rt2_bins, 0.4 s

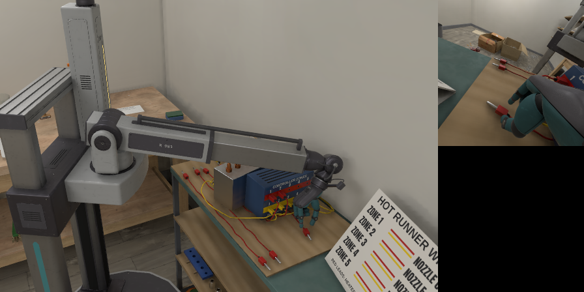R 752 -39 899, 11 -24 -96, -92 -40 0, 11, tips 15 27 122, 15 68 123, 6 36 87, -8 31 79, -18 32 70. Base. Camera 555 -1292 1884, -8 87 -48, 99 10 1

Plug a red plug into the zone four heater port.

0 128 128 127 129 129 125 225 128 128 128 128 128 128 128 128 128 128 128 128 128 128 128 128 128 128
